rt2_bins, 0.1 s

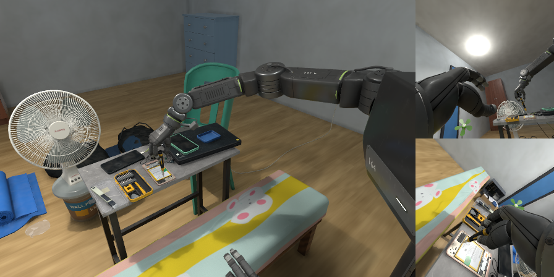R 668 -291 106, 6 -4 -100, 73 68 2, 6, tips 12 30 104, 19 48 105, 5 49 104, -9 36 47, -18 35 42. L 399 81 110, 54 -82 -19, -42 -7 -90, 40, tips 13 -13 104, 20 -66 105, 5 -66 105, -9 -34 56, -18 -33 50. Camera 416 414 602, 11 -86 -50, -99 -12 0

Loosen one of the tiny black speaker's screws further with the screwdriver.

0 128 128 128 128 128 102 255 128 128 128 128 128 128 128 128 128 128 128 128 128 128 128 128 128 128 128 128 128 128 128 128 128 128 128 128 128 128 128 128 128 128 128 128 128
